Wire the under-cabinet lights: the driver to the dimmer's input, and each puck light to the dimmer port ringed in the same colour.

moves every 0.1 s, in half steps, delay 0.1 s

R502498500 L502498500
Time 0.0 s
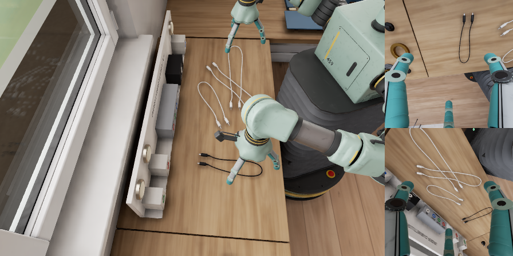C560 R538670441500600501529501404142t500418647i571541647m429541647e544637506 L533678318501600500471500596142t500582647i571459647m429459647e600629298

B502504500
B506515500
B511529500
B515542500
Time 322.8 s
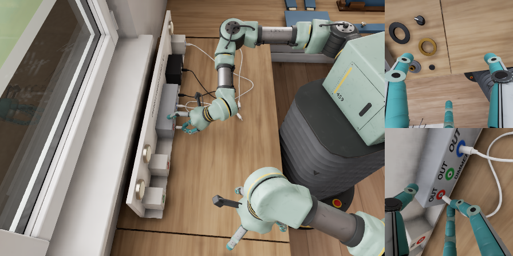C560 R481730381434573515572568484046t500427647i506508649m494509649e530663438 L530678276501600500471500596142t500582647i571459647m429459647e597629256

hold
Ri490497495
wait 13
R496496502
R494496502
R492496502
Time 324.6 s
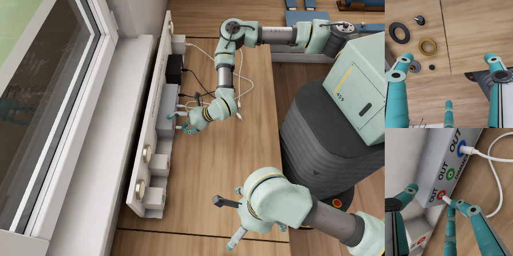C560 R481730381434573515572568484047t500427647i506509649m494509649e530663438 L530678276501600500471500596142t500582647i571459647m429459647e597629256

hold
hold
R498496502
hold
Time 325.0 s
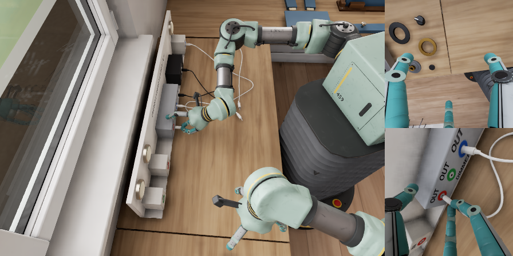C560 R480730381434573515572568484047t500427647i506509649m494510649e530663438 L530678276501600500471500596142t500582647i571459647m429459647e597629256

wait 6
R496496502
R494496504
R490496504
R490496504
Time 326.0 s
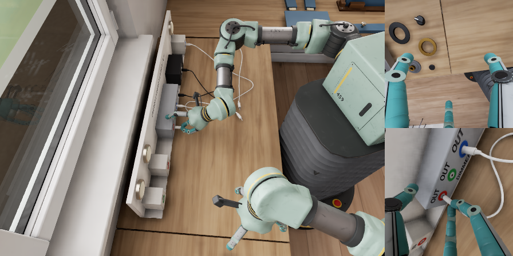C560 R480730381434573515572568484048t500427647i507509649m495510649e530663438 L530678276501600500471500596142t500582647i571459647m429459647e597629256

R488496504
hold
R490496504
hold
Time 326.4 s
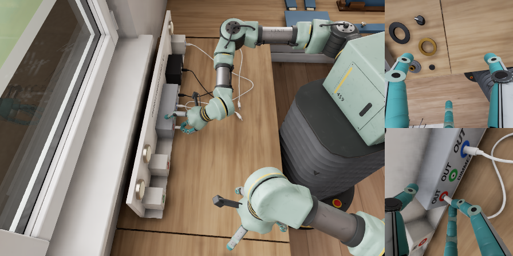C560 R479730381434574515572568484049t500427647i508510650m496512649e530663438 L530678276501600500471500596142t500582647i571459647m429459647e597629256

hold
hold
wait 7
Ri508505501m493504500
Ri507504500
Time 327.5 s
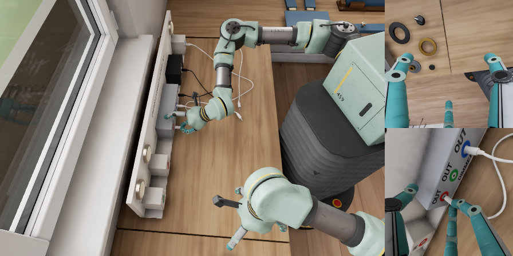C560 R478730381434574515572568484050t500427647i508510650m496513649e530663438 L530678276501600500471500596142t500582647i571459647m429459647e597629256

R496498504500500502500i507504500m493504500
Ri506502500m491504500
Ri501500500m491505501
Ri500498500m495500501
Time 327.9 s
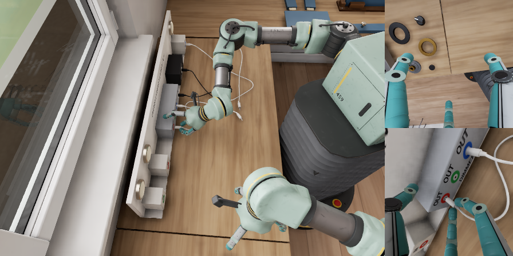C560 R477730381434573515571568484060t500427647i515514649m488517648e530663438 L530678276501600500471500596142t500582647i571459647m429459647e597629256

Ri500497499m498495500
Ri502497498m500493498
Rm500494498
Ri502499498m499497498
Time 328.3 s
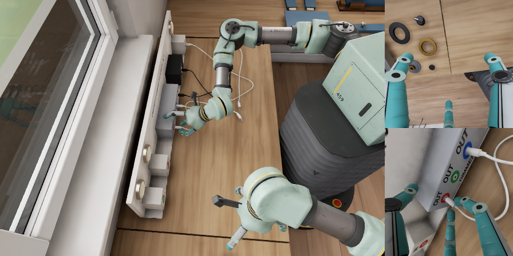C560 R477730381433573515571568484060t500427647i515511648m483514648e530663439 L530678276501600500471500596142t500582647i571459647m429459647e597629256

Ri502500499
Rm499499500
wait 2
R506502502500494506500
R512508502502490512500
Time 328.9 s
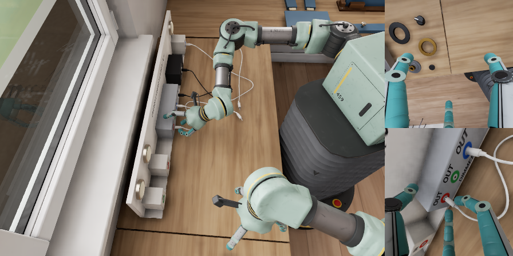C560 R477730381433573515571568485060t500427647i518511647m482510647e530664439 L530678276501600500471500596142t500582647i571459647m429459647e597629256

R516512504502486514500
R518512502502484516500
R518512502502484516500
R516512502502484516500
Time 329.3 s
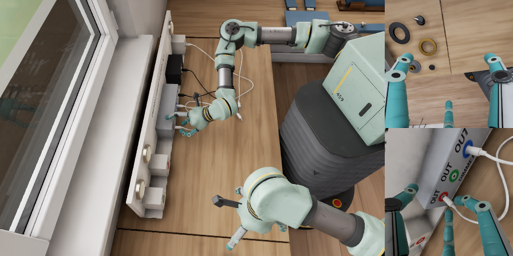C560 R479732381427568510567574490060t500427647i518511647m482510647e531667442 L530678276501600500471500596142t500582647i571459647m429459647e597629256

R512508502502488512500
hold
hold
R504498500
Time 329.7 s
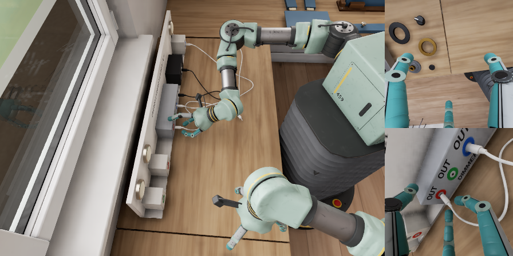C560 R481733381423563506563578495060t500427647i518511647m482510647e531668443 L530678277501600500471500596142t500582647i571459647m429459647e597629256

hold
hold
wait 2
Ri492495500m509495499
hold
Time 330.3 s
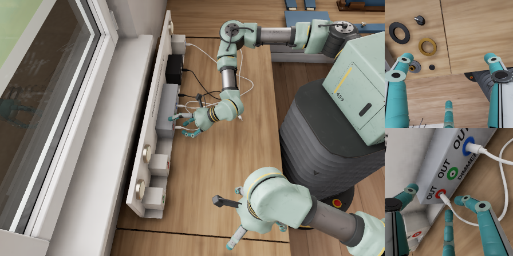C560 R481733381422563506563578495060t500427647i518511647m482510647e531669443 L530678277501600500471500596142t500582647i571459647m429459647e597629256

Ri491495498m509495498
Ri491495497m509495497
hold
Ri489494496m508496497
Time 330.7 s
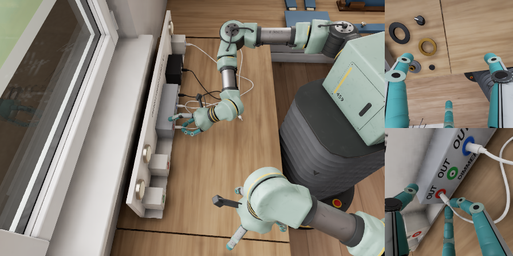C560 R481733381422563506563578495046t500427647i510505646m491505646e531669443 L530678276501600500471500596142t500582647i571459647m429459647e597629256

Ri488495495m511494495
Ri487495494m512495495
Ri484495491m514496493
Ri483496490m516496492
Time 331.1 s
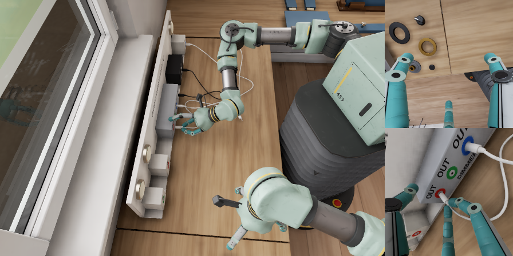C560 R481733381423563506563578495044t500427647i508503646m492503646e531669443 L530678276501600500471500596142t500582647i571459647m429459647e597629256

Ri482498490m518497490
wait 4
R496496502
hold
R492496502
R490496502e498496494
R488496502
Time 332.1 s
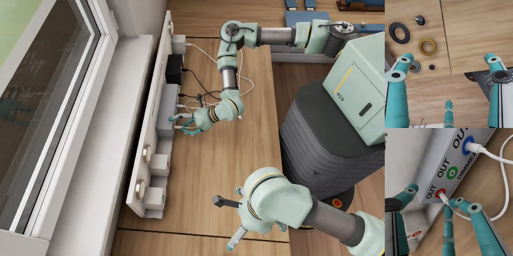C560 R481733381423563506563578495044t500427647i509503646m493503646e531669443 L530678276501600500471500596142t500582647i571459647m429459647e597629256

R486496504
R484496504
R482496504i493497497m505497497
R482496504i489495494m508494495
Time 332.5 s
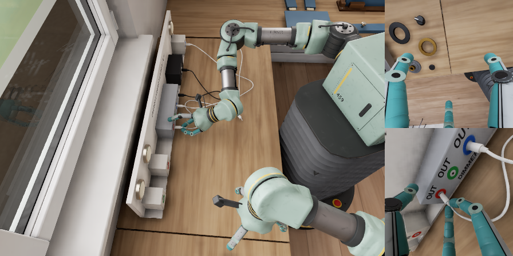C560 R480734381423563506563577495045t500427647i509505647m493505646e531668443 L530678276501600500471500596142t500582647i571459647m429459647e597629256

R482496504i486492491m511492493
Ri485492490m513491491
Rm514492491
Ri485494491m514494492
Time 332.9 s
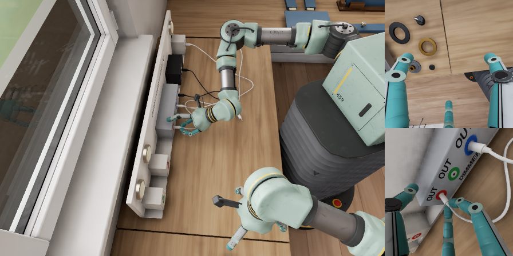C560 R479734381423564506563577495044t500427647i508503645m492503645e531668443 L530678276501600500471500596142t500582647i571459647m429459647e597629256

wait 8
Ri507504500m493504500
hold
Ri507503499m493503499
Ri508504499m492504499
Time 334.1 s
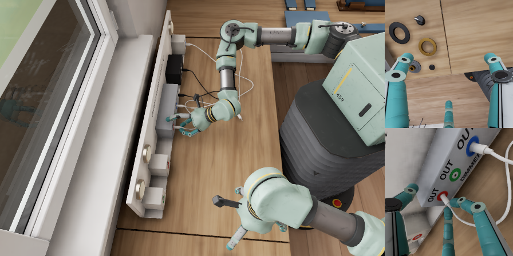C560 R478734381422563506563578495050t500427647i512506645m488505645e531668443 L530678276501600500471500596142t500582647i571459647m429459647e597629256

Ri504503501m495504501
Ri502502502m498503502
Ri499501502m501501502
hold
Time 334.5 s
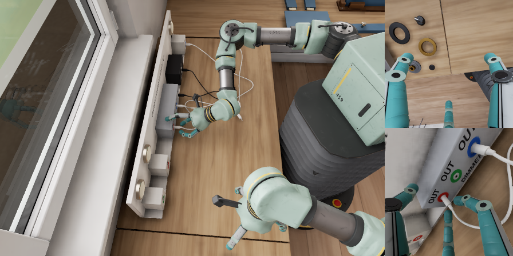C560 R478733381422563506563578495059t500427647i518509646m482510646e531668443 L530678277501600500471500596142t500582647i571459647m429459647e597629256

Rm501500501
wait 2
R510482498
R518466496498500500500
R526440488492496502500
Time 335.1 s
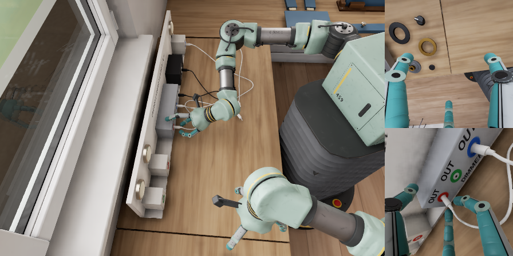C560 R478733381422563506563578495058t500427647i517509646m483510647e531667443 L530678276501600500471500596142t500582647i571459647m429459647e597629256

R532426480486492504500
R524424470478484506500
R512430464474478508500
R502440462470470510500
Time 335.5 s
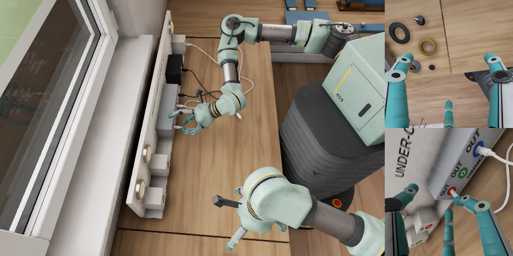C560 R482723378421562499562578493058t500427647i517509646m483510647e532663446 L530678276501600500471500596142t500582647i571459647m429459647e597629256

R496444460470466512500
R496448460472462512500
R500450458474460514500
R506452460478458514500
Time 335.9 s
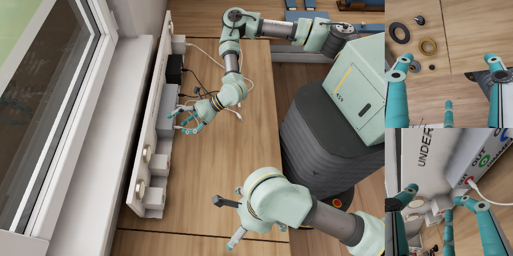C560 R482714371420556477559580490058t500427647i517509646m483510647e534662453 L530678277501600500471500596142t500582647i571459647m429459647e597629256

R510456460480456516500
R516458462482456516500e514500536
R522460464486456516500
R528464470488456516500
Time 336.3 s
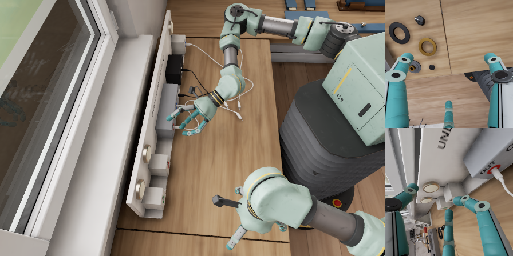C560 R483707364424545453554584494058t500427647i517509646m483510647e536663460 L530678277501600500471500596142t500582647i571459647m429459647e597629256

R534466474492454516500
R538470480494454516500
R544474482496454518500
R548480488500454518500
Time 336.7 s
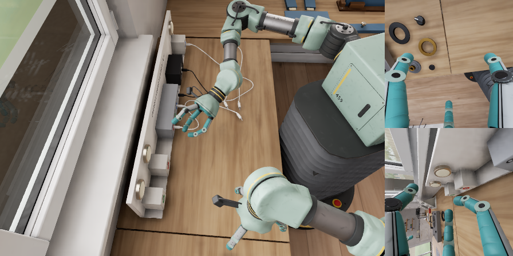C560 R488702359435536433547588502058t500427647i517509646m483510647e539662466 L530678277501600500471500596142t500582647i571459647m429459647e597629256

R552488492502454518500
R556492496504454516500
R560498500506454516500
R562504506508454516500
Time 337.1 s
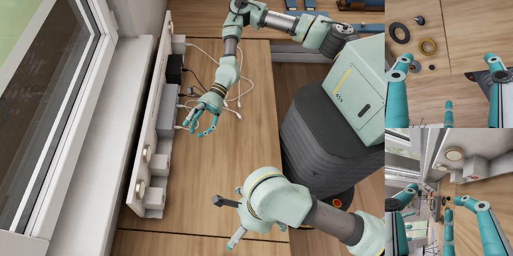C560 R497700357453531418535592515058t500427647i517509646m483510647e542661472 L530678277501600500471500596142t500582647i571459647m429459647e597629256

R564510510510454516500
R564516518512456516500
R564518522514456516500
R562524528516458514500
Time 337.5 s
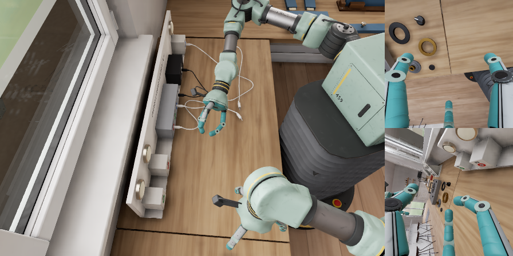C560 R506701358469532411523594525058t500427647i517509646m483510647e544659475 L530678277501600500471500596142t500582647i571459647m429459647e597629256

R558526532516460514500
R558532536518460512500
R560538540520460512500
R558542548524460512500
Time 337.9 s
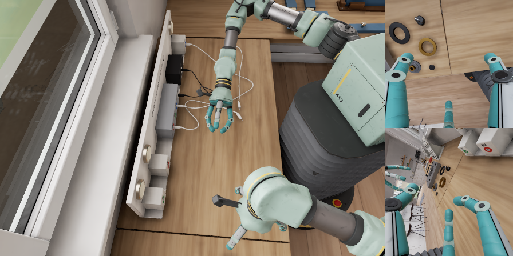C560 R516706363486538408509593537058t500427647i517509646m483510647e546655477 L530678277501600500471500596142t500582647i571459647m429459647e597629256

R556544554524460512500
R552546558524462510500
R548548560524466508500
R548554564526466508500e504484506
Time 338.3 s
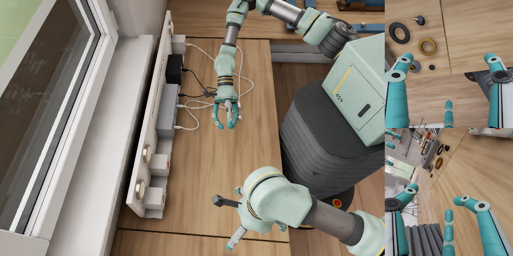C560 R525713371503549413493587548058t500427647i517509646m483510647e548650479 L530678277501600500471500596142t500582647i571459647m429459647e597629256

R548556570528466508500e506494508
R548558574530468506500e508502514
R545560578530468506500
R543556582530470504500e512512518
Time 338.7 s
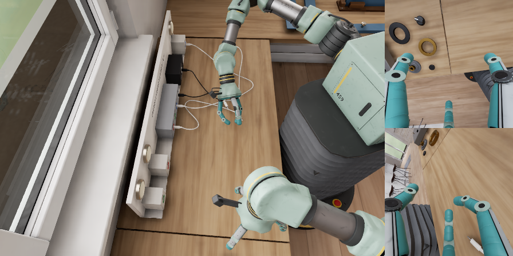C560 R532723383516561422480579558058t500427647i517509646m483510647e550648481 L530678277501600500471500596142t500582647i571459647m429459647e597629256

R541556584530472504500e514518520
R537556580528476502500e516526522
R530552572526478502500e512528518
R522546554520482502500e506530512
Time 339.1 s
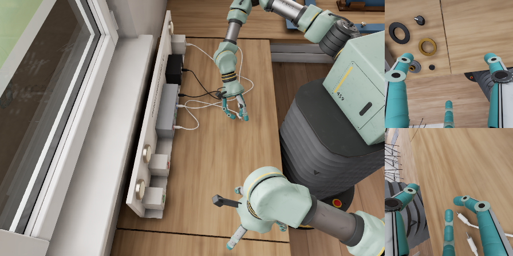C560 R540734398526573437468568566058t500427647i517509646m483510647e553652486 L530678277501600500471500596142t500582647i571459647m429459647e597629256

R514536538514488502500
R508524520e500522500
hold
hold
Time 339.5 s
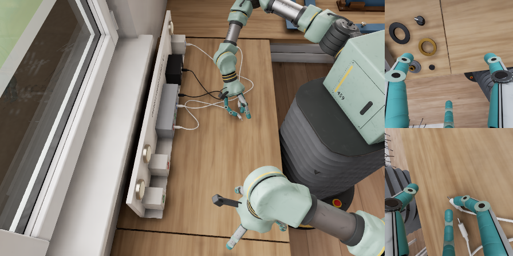C560 R542739404529578444463563568058t500427647i517509646m483510647e554654487 L530678277501600500471501596142t500582647i571459647m429459647e597628256

R502496500502500500500
hold
hold
hold
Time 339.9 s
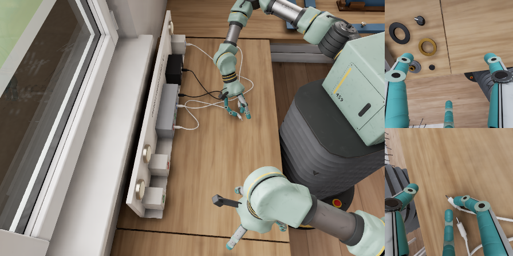C560 R542740404529579445463562569058t500427647i517509646m483510647e554655487 L530678277501600500471500596142t500582647i571459647m429459647e597629256

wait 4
R500504498
R500510496e492516494
R500514494
R500514496e496522496
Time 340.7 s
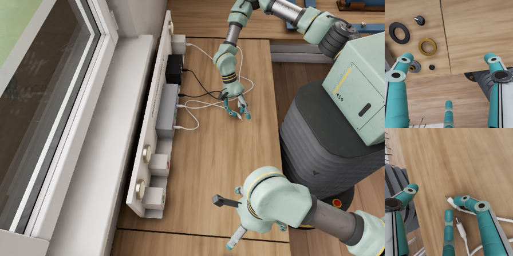C560 R541741404530579446463562569058t500427647i517509646m483510647e553657487 L530678277501600500471501596142t500582647i571459647m429459647e597629256

R500514498
R500510498e498524498
hold
R502502498i500502502m501503501
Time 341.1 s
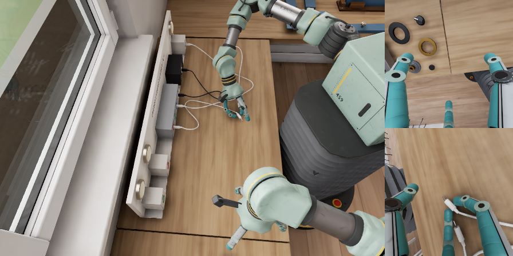C560 R541743403530579446463562569057t500427647i516509646m483508646e553659487 L530678277501600500471500596142t500582647i571459647m429459647e597629256

R502502498i501503503m501504502
Ri502504503m501506502
Ri503506503m501507502
Ri505507503m500509502
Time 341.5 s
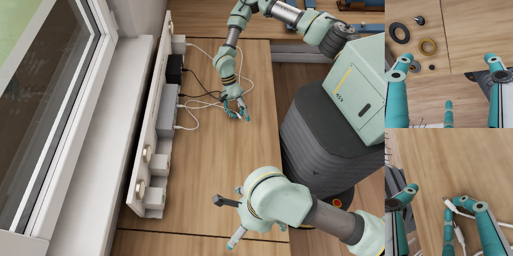C560 R541743403529579446463562569056t500427647i515508647m484508647e553660487 L530678277501600500471500596142t500582647i571459647m429459647e597629256

Ri506508502m500510501
Ri493496500m507496500
hold
Rm506497501
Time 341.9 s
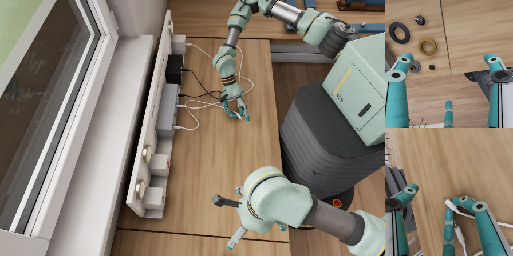C560 R541743403529579446463562569052t500427647i513507647m487507647e553660487 L530678277501600500471500596142t500582647i571459647m429459647e597629257

Ri499501502m501501502
Rm501504502
Rm500504502
Ri500503502m499505502
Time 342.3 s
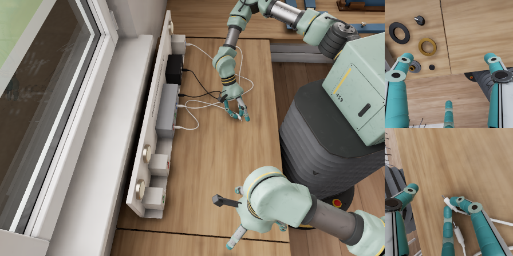C560 R541743403529579445463562569049t500427647i512504649m488504649e553660487 L530678277501600500471500596142t500582647i571459647m429459647e597629256

Rm498505502
Ri501503502m497505502
Ri503504502m497505502
Ri504504502m496505502
Rm495505502
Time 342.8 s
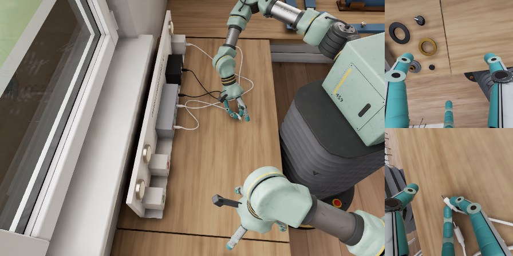C560 R541743403529578445463562569049t500427647i511504649m488504649e553660487 L530678277501600500471500596142t500582647i571459647m429459647e597629256

Ri505504502
Ri506505502m495504503
hold
hold
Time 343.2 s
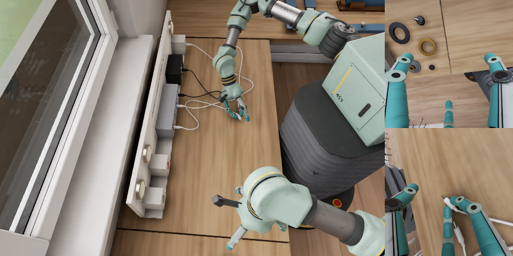C560 R541743403529578445463562569050t500427647i513504649m487504649e553660487 L530678277501600500471500596142t500582647i571459647m429459647e597629256

hold
R504500500
R504496500e500508500
R504490500
R504482500i501502501m499502501
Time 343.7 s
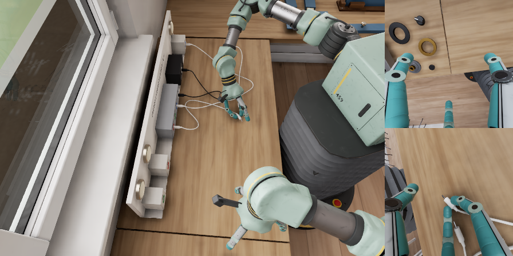C560 R541743403529579446463562569052t500427647i514505650m487505650e554660487 L530678277501600500471500596142t500582647i571459647m429459647e597630257

R504468500i497499500m503500500
R502458498i497498500m504498500
R502464498
Rm501499500
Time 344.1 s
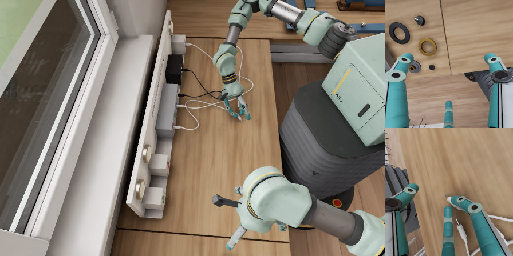C560 R541740403529579446463562569051t500427647i513506650m487506651e555659488 L530678277501600500471501596142t500582647i571459647m429459647e597630257

hold
hold
hold
hold
hold
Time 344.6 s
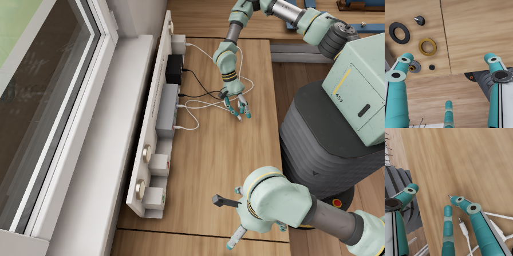C560 R541737403529579446463562569050t500427647i513505651m489505651e555658489 L530678277501600500471500596142t500582647i571459647m429459647e597630257

hold
R502496498
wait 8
Ri506506500m494506500
hold
Ri506505500m494505500
Ri503502498m494503499
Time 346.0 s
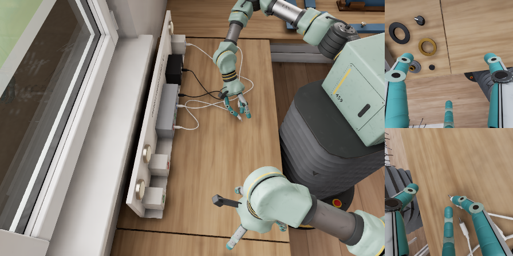C560 R541737403529579446463562569056t500427647i516509650m485508651e555658489 L530678277501600500471500596142t500582647i571459647m429459647e597630257

Rm497502498
Ri499499497m499500498
Ri498499498m502499497
hold
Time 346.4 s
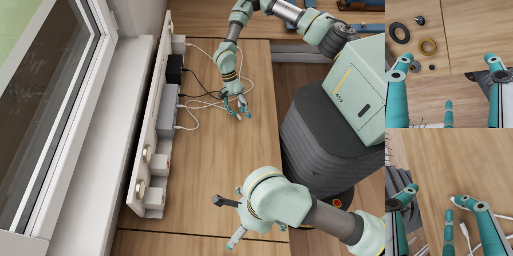C560 R541737403529579446463562569059t500427647i517510647m482510647e555658489 L530678277501600500471500596142t500582647i571459647m429459647e597630257

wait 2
R502500500496500498500
R502502500494500496500
R500508500488500494500
R500510500484500492500
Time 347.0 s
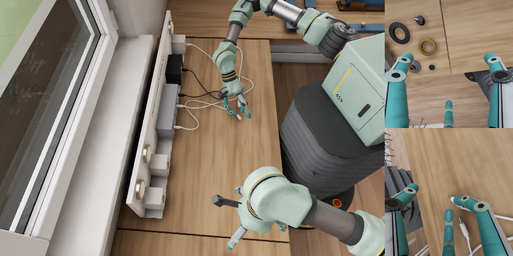C560 R541737403530577444463564568058t500427647i517510647m483510647e555659489 L530678277501600500471500596142t500582647i571459647m429459647e597630257

R500514502480500490500
R500512502480502490500
R500510502482502490500
R500506500486502494500
